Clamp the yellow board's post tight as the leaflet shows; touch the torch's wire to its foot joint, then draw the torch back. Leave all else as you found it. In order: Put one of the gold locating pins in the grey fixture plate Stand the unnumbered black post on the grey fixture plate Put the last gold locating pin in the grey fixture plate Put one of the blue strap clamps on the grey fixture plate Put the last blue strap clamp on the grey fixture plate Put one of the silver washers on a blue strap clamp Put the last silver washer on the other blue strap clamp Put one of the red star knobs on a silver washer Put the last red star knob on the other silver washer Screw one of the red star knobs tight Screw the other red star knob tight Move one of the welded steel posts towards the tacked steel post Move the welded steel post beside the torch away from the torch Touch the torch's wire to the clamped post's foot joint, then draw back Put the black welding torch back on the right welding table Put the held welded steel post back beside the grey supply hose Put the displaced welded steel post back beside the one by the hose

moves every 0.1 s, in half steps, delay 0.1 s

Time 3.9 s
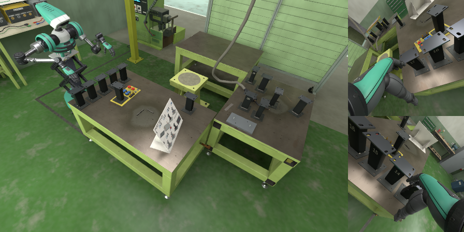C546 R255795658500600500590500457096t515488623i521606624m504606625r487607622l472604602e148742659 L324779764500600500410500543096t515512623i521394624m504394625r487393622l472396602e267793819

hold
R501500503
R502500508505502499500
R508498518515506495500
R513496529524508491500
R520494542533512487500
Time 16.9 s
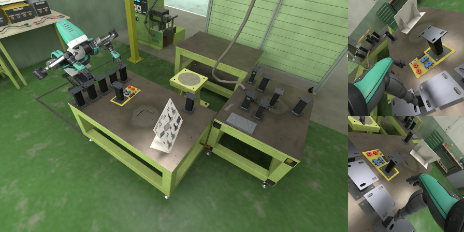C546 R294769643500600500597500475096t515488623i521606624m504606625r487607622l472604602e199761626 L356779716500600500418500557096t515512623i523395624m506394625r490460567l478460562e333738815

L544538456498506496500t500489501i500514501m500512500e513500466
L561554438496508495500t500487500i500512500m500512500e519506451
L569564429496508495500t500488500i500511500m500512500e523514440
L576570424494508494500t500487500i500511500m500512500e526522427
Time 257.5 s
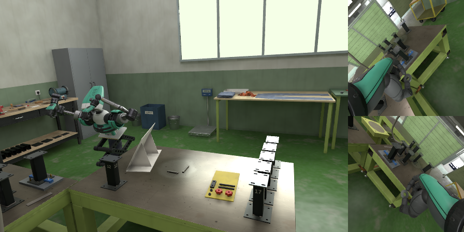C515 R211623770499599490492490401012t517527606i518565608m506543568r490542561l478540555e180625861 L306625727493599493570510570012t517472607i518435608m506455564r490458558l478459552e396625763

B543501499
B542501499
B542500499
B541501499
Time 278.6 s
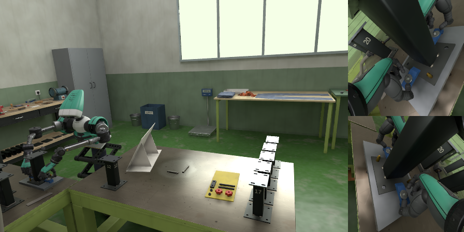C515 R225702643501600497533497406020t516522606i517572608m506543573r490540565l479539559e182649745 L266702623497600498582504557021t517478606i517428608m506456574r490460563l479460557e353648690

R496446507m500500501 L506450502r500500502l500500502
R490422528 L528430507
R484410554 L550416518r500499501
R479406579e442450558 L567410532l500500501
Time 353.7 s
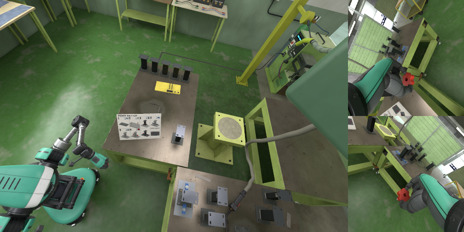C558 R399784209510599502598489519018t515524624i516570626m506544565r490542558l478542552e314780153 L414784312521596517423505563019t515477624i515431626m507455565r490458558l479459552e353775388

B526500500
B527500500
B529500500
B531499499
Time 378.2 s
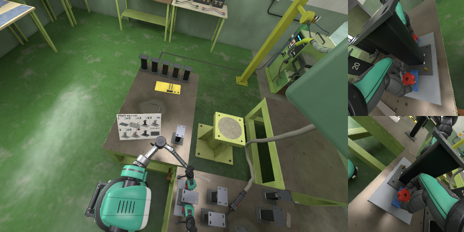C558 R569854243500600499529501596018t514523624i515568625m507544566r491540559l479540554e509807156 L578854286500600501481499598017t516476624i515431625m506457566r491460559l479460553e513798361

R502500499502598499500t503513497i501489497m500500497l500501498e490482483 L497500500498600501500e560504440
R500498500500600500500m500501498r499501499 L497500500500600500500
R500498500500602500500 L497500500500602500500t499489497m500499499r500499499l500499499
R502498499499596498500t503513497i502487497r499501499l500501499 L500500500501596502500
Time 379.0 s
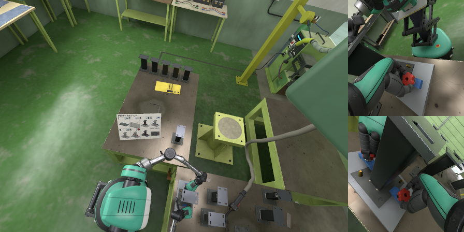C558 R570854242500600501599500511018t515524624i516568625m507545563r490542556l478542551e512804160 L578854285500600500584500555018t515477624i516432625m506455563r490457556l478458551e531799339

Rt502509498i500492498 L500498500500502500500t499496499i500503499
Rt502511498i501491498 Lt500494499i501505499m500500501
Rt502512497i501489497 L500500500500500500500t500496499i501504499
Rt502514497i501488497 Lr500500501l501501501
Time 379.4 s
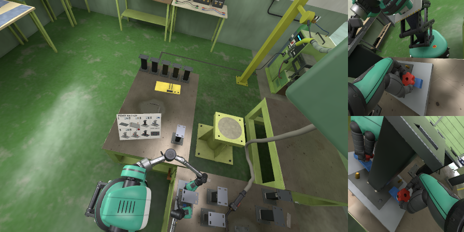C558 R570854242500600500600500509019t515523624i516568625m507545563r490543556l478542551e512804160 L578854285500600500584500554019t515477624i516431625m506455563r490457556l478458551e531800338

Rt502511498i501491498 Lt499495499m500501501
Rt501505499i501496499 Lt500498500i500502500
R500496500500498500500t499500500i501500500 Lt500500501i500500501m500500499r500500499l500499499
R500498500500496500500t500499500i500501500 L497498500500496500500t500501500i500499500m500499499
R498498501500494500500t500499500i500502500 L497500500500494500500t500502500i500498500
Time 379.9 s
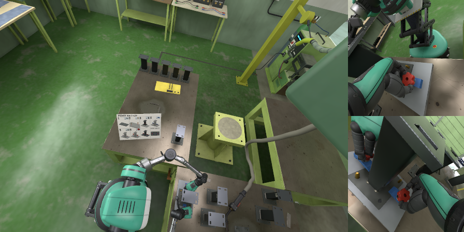C558 R570854242500600500599500510020t515521624i516569625m507545563r490543556l478542551e512804160 L578854285500600500584500554020t515478625i516430626m506455563r490457557l478458551e531800338

R498498501500486500500t500498500i500502500 L498500501500486500500t500502499i500498499
R498498501500476500500t500497500i500503500 L500498500500476500500t500503500i500496500
R498500501500454500500t499491500i499510500m500499505r500499502l500499501 L500498500500454500500t501509500i500492500m500501505r500502503l500502502
R498500501500428500500t499491499m500498507r500498506l501498505 L499500498500428500500i500492500m500500506r500502506l500501503e463496558
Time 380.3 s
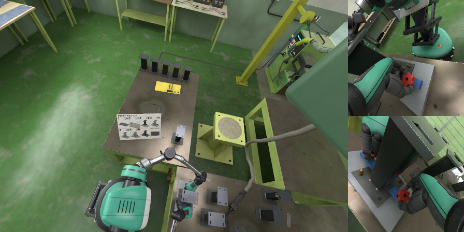C558 R570854243500600500597500522025t516519624i516572625m507545563r490543556l478542551e511804159 L578854285500600500577500564025t515481624i516427625m506455563r490458556l478458551e530800341

R497500500500410500500t500495500m500498508r500498504l500498504 L498500501500408500500t500505500m500500506r500502506l500501504
R497498500502402499500t500499500m500500506r500497504l501498504 L500498500499402498500m500500505r500500503l500501503
R498498501503400500500m499501504r500498504l501498503 L500498500499400498500m500501505r500500502l501502504
R500498500501400502500 L503498500499398498500r500500502l501501504e440488560
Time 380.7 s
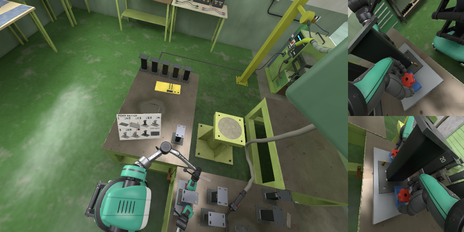C558 R569854242500600499560501580035t515512624i515581625m506543573r490539562l479539556e507807154 L578854285500600501517499599035t515488624i516420625m506456572r490460562l478460556e518799357

R498498501501400502500l500500502 L501498502497398500500l501501503
R498498501502402499500m500500501r500500502 L500498500497402500500r500500502
R497502502502402499500r500501501l500501501 L499500498499404498500m500500501r500500502l500500501
R498500501500406500500r500501501l500501501 L500498497499406498500r500500502
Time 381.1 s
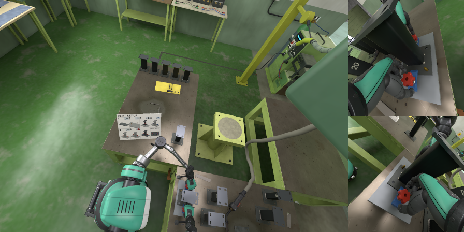C558 R569854243501600500497500600035t515512624i515581625m506544574r490539565l479539558e512812163 L578854286499600500450499587034t515488624i516420625m506456574r490460565l479461559e508797365

R500500500500410500500r500501501e538496581 L502498499499410498500
R500498500500418500500l500500501 L500498500499418498500e497488502
R497498500500430500500 L500498500502430499500
R497498500498456501500 L500496500502454499500
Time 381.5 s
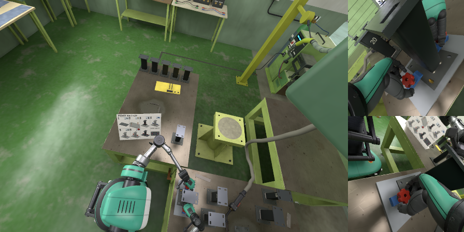C558 R569854243500600501448499585035t515512624i515581625m506544574r490540566l478539559e517811174 L578854285500600499414500551034t515488624i516420625m506456574r490460566l479461559e506796366

L500498500
R500500500497496500500
L500500500500500500500
hold
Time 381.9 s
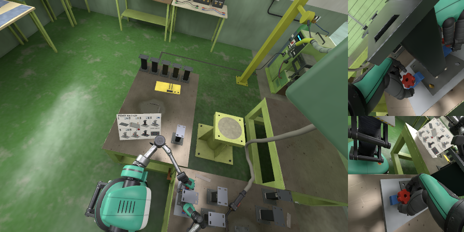C558 R569854243500600500436500577035t515512624i515581625m506544574r490540566l478539559e519810181 L578854285500600500408500539034t515488624i516420625m506456574r490460566l479461559e507795365

Rt500505500i500495500 Lt500495500i499505500
R499500498500502500500t500511500i500489500 L500498500500502500500t500489500i499511500
R502500499500504500500t500512500i500488500 L500498500500504500500t500488500i499511500
R502498499500508500500t500503500i500497500 L500498500500508500500t500497500i500502500
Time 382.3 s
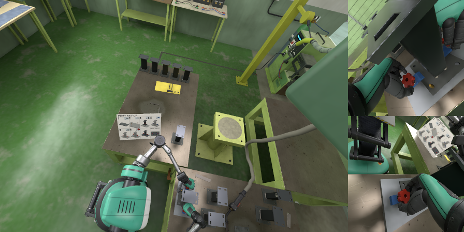C558 R569854242500600500437500578025t515519624i515574625m506544574r490540566l478539559e519810181 L578854285500600500408500539024t515481624i515427625m506456574r490460566l479461559e507795365

R501498502500514500500t501506499i501495499m500500498r500500498l501501498 L500498500500514500500t501494499i501504499m500500498r500500498l500500498
R498500501502524499500t500508498i501493498m500500497r500500497 L500498500500524500500t502490498i502508498m500500497r500500497l501500497
R500500500502540499500t501507499i501495499m500500497r500500497l501501497e485504452 L499500498500540500500t501488497i501510498m500500497r500500497
R498500501500564500500t501508498i500496499m500500497r500500497 L499498498500564500500m500500497r500500497l501499497
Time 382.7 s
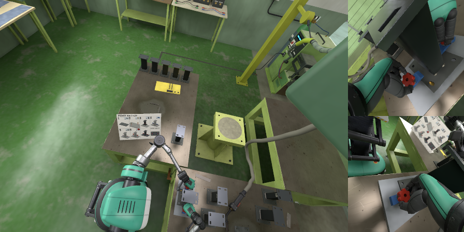C558 R569854243500600500451500587019t514522624i516569624m506544571r490540563l479540557e517811175 L578854286500600500416500554019t516478624i516432624m507456572r490460563l479461557e506796366

R498500501500582500500t502507499m500500497r500500497l500500498 L499498498500582500500t499496499i500501500m500500497r500500497
R500500500500590500500t502508498i500495499m500500497r500500497l500500498 L499498498500590500500t500495499i501502500m500500497r500500497l500500498
R500498500502592499500t503509499i501494499m500500497r500500497l500500498e466486428 L499498498500592500500t499494499i501504499m500500497r500500497l500500498
R500498500502594499500t503510498i501492498m500500497l500501498 L498500501498596501500t499492499i501506499m500500497l500500498e540504469
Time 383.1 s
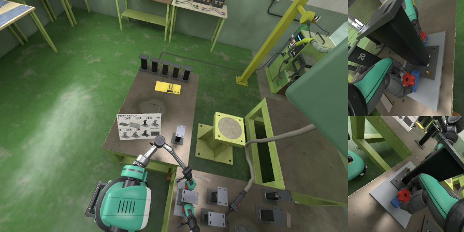C558 R569854243500600499500501600019t514522624i515569624m506544568r490540560l479540555e513812164 L578854285500600501453499588019t516478624i515431625m507456568r490460560l479460555e507797365

R500498500502598499500t503511498m500500497r500501497l500501498 L497500500498600501500t499490498i501508498m500500497r500499497l500499498
R500498500502600499500t503514498i501488498m500500497l500501498 L497498500500602500500m500500497l500499498
R498498501500600500500l500501498e492492486 L497500500500602500500t499487498i501512498m500500497
R500498500500600500500m500501498r500501499 L497500500500602500500m500499498r499499499l500499499e564502428
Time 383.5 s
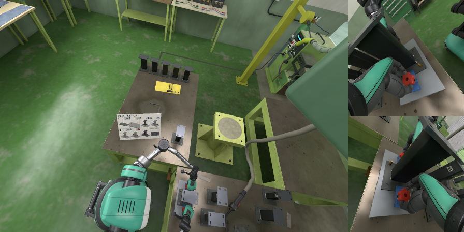C558 R570854243500600500562500578018t515523624i515568625m506544564r490541557l478541552e508806154 L578854285501600500519500598018t516477624i515431624m507456565r490459557l479459552e516798358

R500500500500602500500 L497500500501602502500l500499499
R501498502499592498500t503511497i501489497r499501499 L498500501503594500500t499487497i502512497m500499499r499499499
R501500502499576498500i501490497r499501499 L498500501503578500500r500498499
R501500502499548498500t502510498i501491498 L498500501503550500500
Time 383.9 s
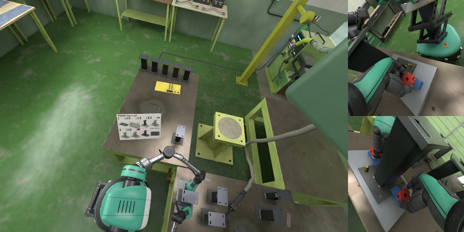C558 R570854243500600501597500525018t514524624i515569625m506545563r490542556l478542551e509805157 L578854285501600499575500566018t516477624i515432625m507455563r490458556l478458551e528799344

Rt503511498i502489498r500501499
R500498500497506500500t503513497i502488497
R500498500498502501500 Lt498489497i501510497
Lt499487497i502512497
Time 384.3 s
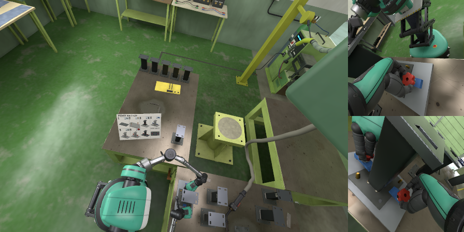C558 R570854243500600500600500509018t514523624i515568625m506545563r490543556l478542551e512805160 L577854285500600500584500554018t515477624i515432625m507455563r490457556l478458551e531800339

hold
Rt502508499i501493499 Lt500492499i501507499
Rt500501500i500499500 Lt500499500i500501500
R498498501500498500500t500499500i500501500 L498498501500498500500t500501500i499499500
R500500500500494500500t500499500i500501500 L500500500500494500500t501501500i500499500
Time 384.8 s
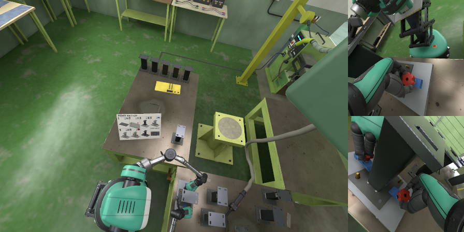C558 R570854243500600500600500509020t514522624i515569625m506545563r490543556l478542551e512805160 L577854285500600500584500554019t515478624i515431625m507455563r490457556l478458551e531800339

R499500498500488500500t500498500i500502500 L500500500500488500500t501502500i500498500e496494508
R499500498500478500500t500498500i500502500 L500498500500478500500t501502500i500498500
R499498498500460500500t500493500i500508500m500499503r500498502l500499502 L500498500500462500500t501507500i500492500m500501503r500502502l500501502
R498500501500436500500t501491500i500511500m500499507r500499504l501498503 L500500500500436500500t501510500i500489500m500502507r500501504l500501503
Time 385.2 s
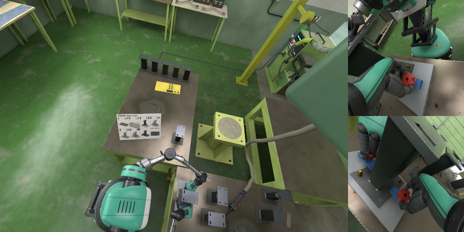C558 R570854243500600500598500521024t514520624i515572625m506545563r490543556l478542551e510806158 L578854285500600500577500563024t515480624i515428625m507455563r490457556l478458551e529799342

R499500498500416500500t501493500i500510500m500498507r500497505l501498506 L500500500500414500500t500508500i500490500m500502507r500502507l501502506e454496570
R497500500500404500500t501497500i500504500m500500506r500499506 L500498500500402500500t500503500i500496500m500501507l500501504
R500496500500400500500i500499500m500500505l500500503 L500498500499398498500m500500505r500500504l500500503
R500496500502398499500i500498500r500501503l500500502 L500498500499398498500t500499500i500501500r500500502l500500502e438490564
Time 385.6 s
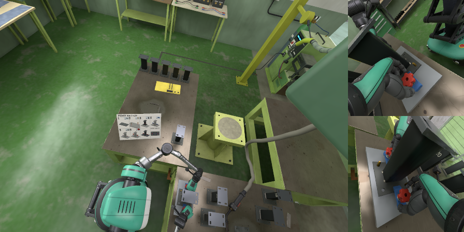C558 R569854242500600499576501565035t515512624i515583625m506543570r490540561l479540556e507807154 L578854285500600501538499593036t515489624i515418625m507457570r490459562l478460556e522799352

R500498500503398500500r500500502l500500502 L500498500497398500500i500501500r500500502
R498500501503402500500r500500502 L502496499497402500500m500500501
R498502501501404502500r500500502 L500500500499404498500r500500502l501500501
R500500500500406500500e537504569 L500500500499408498500r500501501
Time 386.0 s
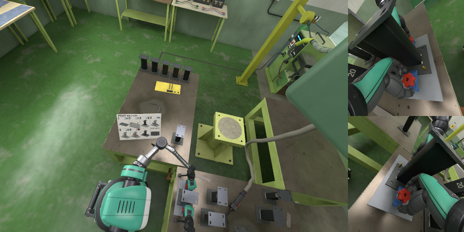C558 R569854242500600500517500598034t515512624i515581625m506543574r490540565l478540559e510811159 L578854285499600500469499595035t516488624i515419625m507457574r490459565l478460558e511797363

R500498500500408500500 L500500500499408498500
R498498501499414498500 L500498500499414498500l500501501e496484501
R497498500500424500500 L500496500500424497500
R497498500500444500500 L500496500502444499500
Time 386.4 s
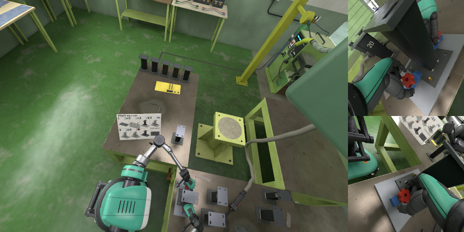C558 R569854242500600500456500590034t515512624i515581625m506543574r490540566l478540559e517812173 L578854285500600499419500559035t516488624i515419625m507457574r490460566l479460559e506795366

R499500498498472501500 L500500500500470500500
R500500500497492500500
L500500500
hold
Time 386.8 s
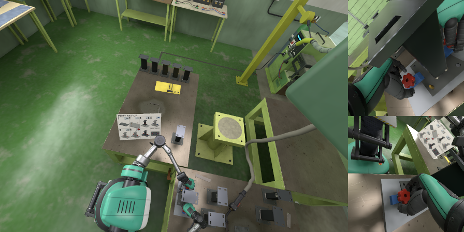C558 R569854242500600500435499576034t515512624i515581625m506543574r490540566l478540559e519810182 L578854285500600499407501537035t516488624i515419625m507457574r490460566l479461560e507794365

hold
hold
Rt500506500i500494500 Lt500495500i500506500
R502498499500502500500t500511500i500489500 L498500501500502500500t500489500i500511500
R500498500500506500500t500512500i500489500 L498500501500506500500t500488500i500512500
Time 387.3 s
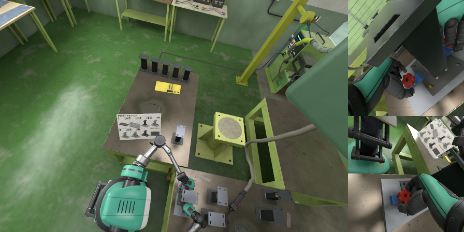C558 R569854242500600500435500576030t515515624i515578625m506543574r490540566l478540559e519810182 L578854285500600499407501537031t516486624i515422625m507457574r490460566l479461560e508794365

R500500500500512500500t500503500i500497500 L498500501500512500500t500498500i500502500
R498500501502520499500t501507499i501494499m500500498r500500498l501500499 L500498500502520499500t500496499i500503499m500500499r500499499l500499499
R498500501500532500500t501512497i501489497m500500497r500500497l501500497 L500498500500532500500t500490498i501508498m500500497r500500497l501500497
R498500501500554500500m500500497r500500497e483506438 L497498500500556500500t501485497i502514497l501499497
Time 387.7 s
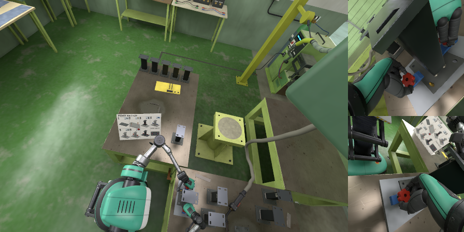C558 R569854242500600500443500582020t514521624i516569625m506543573r490540565l479540559e518811179 L578854286501600500412501547021t515479624i515430625m507457573r490460565l478461559e507794366

R498498501500576500500t502512497i501490497m500500497r500500497 L498498501500576500500m500500497r500500497
R500498500502588499500m500500497r500500497l500500498 L500498500500588500500t500489498i501511498m500500497r500500497l501500498
R500498500502592499500t503514498i502489498m500500497l500500498 L499498498500592500500t500491498i501509498m500500497r500500497l500500498e524502483
R500498500502596499500i501488498m500500497r500500497l500500498 L497500500500596500500t500489498i501511498m500500497r500500497l500500498
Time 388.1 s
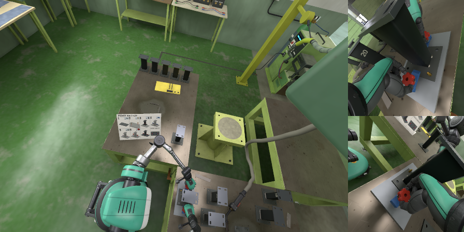C558 R569854242500600499500501600018t514523624i516568624m506543568r490540561l479540555e512812162 L578854285500600500453500588018t516477624i515432625m507457569r490460561l479460555e508796365

R500498500502598499500m500500497l500501498 L498500501500600500500t500487497i502512497m500500497r500500497l500500498
R500500500502600499500m500500497r500501497l500501498e479466461 L498500501500602500500m500500497l500499498
R501500502500600500500e488480479 L497500500500602500500m500500497r500499498l500499498e561506442
R501500502500602500500t502511497i502489497m500501498r500501498l500501498 L497500500500602500500t500491498i501510497l500499498
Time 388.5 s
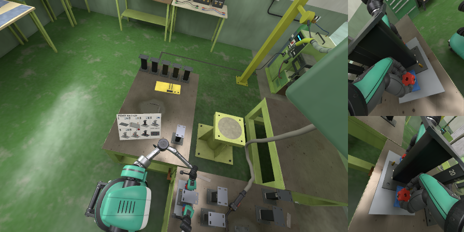C558 R569854243500600499556500583017t515524624i515569625m506543565r490541558l479541553e508808155 L578854285500600500511500599017t516476624i516431625m507457566r490460558l479460553e515798359

R503500500500604500500t501510498i501490498m500501498 L498500501500604500500t500495499i501506499m500499498r500499498
R502500499502598499500i501491498r500501499 L498500501500598500500t500497499i500504499r499499499l500499499e556502423
R502498499502584499500t502512497i501490497m500501499 L498500501503584500500t500495499i501506499m500499500r499498500
R500498500500562500500t502513497i501489497r499501499 L498498501503560500500t500493499i501507499m500499500r499498500
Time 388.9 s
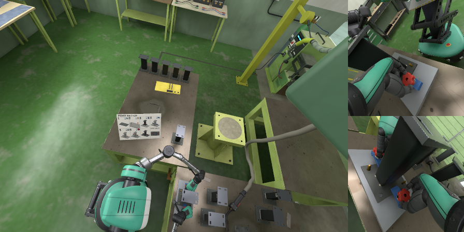C558 R570854243500600501595500530018t514523624i515568625m506544563r490542557l478542551e509807156 L577854285500600499572501570019t515477624i515431625m507456563r490459557l478459551e527799345

R500498500497532500500r499501499 L500498500503532500500t500495500i501504500r500499500
Li501504499l500500501
Rt502511498i502491498 Lt500496499m500500501
Rt502513497i502489497 Lt500494499i501507499
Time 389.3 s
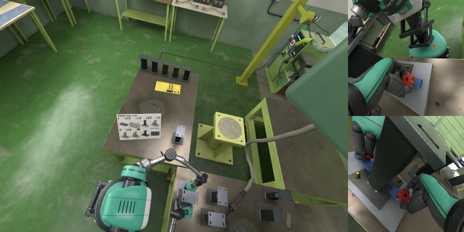C558 R570854243501600500599499510019t514523624i515568625m506545563r490542556l478542551e512807160 L578854285500600500584500554019t515477624i515431625m507455564r490457557l478458552e531799338

Rt501511498i501491498 Lt500495499i501506499
Rt500504499i500496499 Lt500498500i500502500m500500499
Rt499500500i499500500 L497500500500498500500t500501500i500499500m500500499
R500498500500496500500t500499500i500501500 L497500500500496500500t500501500i500498500
R500498500500492500500t500498500i500502500 L499500498499492498500t500502500i500498500
R500500500500482500500t500498500i500503500 L500500500499482498500t500502500i500497500
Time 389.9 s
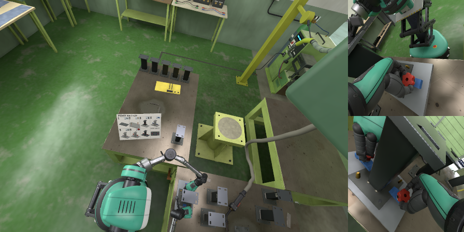C558 R570854243500600500599500513022t514521624i515570625m506545563r490542556l478542551e512807160 L577854285500600500583500556022t515479624i515429625m507455563r490457557l478458552e531799339

R498500501500470500500t500495500i500506500m500500501r500500501l500500501 L500500500500470500500t500505500i500495500m500500501r500500501e485494523
R498500501501446502500t500491500i500509500m500499505r500500503 L500500500500446500500t500508500i500492500m500501505r500500503l500500502
R497498500501422502500i500508500m500498507r500499503l501498505 L500498500500422500500i500493500m500500506r500500504l501502505
R497500500500406500500t500496500m500498508r500498507l500499503 L500498500500404500500t500504500i500495500m500500506r500500504l500501503e446498575
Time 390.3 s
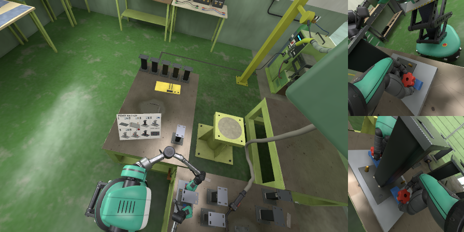C558 R570854243500600500589501546033t514513624i515578625m506544567r490542558l478541553e508807156 L578854285500600501559499581032t515486624i515422625m507456568r490458560l478459554e526798347

R498498501500400500500m500500506l501497504 L501498502497398500500t500501500m499500505r500502505l500501502
R500498500502400499500t500501500m500500504r500500504l501498503 L500498500497398500500m499501505l500500502
R500498500503400500500r500500502l501499503 L500500500499398498500r500502504e436492562
R497500500501400502500m500500502r500500502 L500498500499400498500r500500502
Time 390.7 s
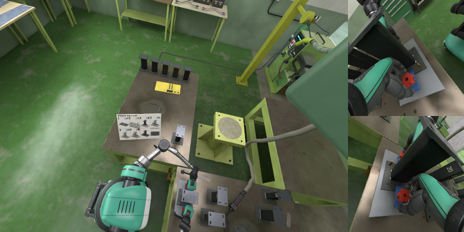C558 R570854242501600499540501592034t515512624i515580625m506543573r490541564l479538558e508810156 L578854285500600501493499600034t515487624i515419625m506456574r490460565l478460557e514797360

R498500501501404502500 L500498500499404498500r500500501l501500501
R498498501503406500500l500500501e531506564 L500496500499408498500e464484526
R497498500500408500500 L500498500499408498500l500500501
R497498500500410500500 L500498500499410498500l500501501
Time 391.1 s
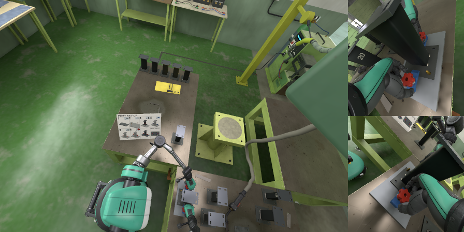C558 R569854242500600500476500597034t515513624i515580625m506543575r490540566l479539559e514813168 L578854285500600500434500575034t515487624i515419625m506456574r490460566l479460558e506795366

R498502501500420500500 L500500500499418498500
R500502500500434500500 L503500500500434500500
R499500498497462500500 L502498499500460500500
R499498498497484500500
